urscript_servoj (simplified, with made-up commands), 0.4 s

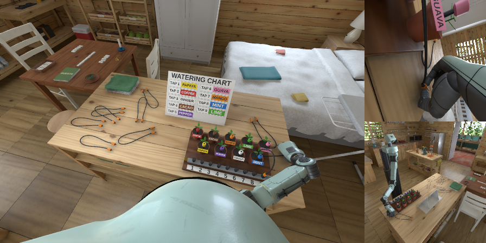R joints 50 29 65 36 -57 -95, 611 -484 823, 26 -48 -84, 91 42 5, 3, tips 22 39 128, 24 69 130, 8 53 83, -13 48 74. Torso joints 655. Base. Camera 102 19 1628, 59 15 -79, 25 -97 0
servoj([0.8768, 0.5027, 1.1432, 0.6281, -1.0032, -1.6599])
rq_move(249)
set_thumb([0.022, 0.039, 0.128])
set_index([0.024, 0.069, 0.130])
set_middle([0.008, 0.053, 0.083])
set_ring([-0.013, 0.048, 0.074])
set_torso([0.655])
set_base([0.000, 0.000, 0.0000])

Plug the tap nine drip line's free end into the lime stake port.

servoj([0.8774, 0.5003, 1.1795, 0.6148, -1.0317, -1.6375])
rq_move(255)
set_thumb([0.023, 0.047, 0.125])
set_index([0.025, 0.062, 0.127])
set_middle([0.008, 0.053, 0.080])
set_ring([-0.013, 0.050, 0.071])
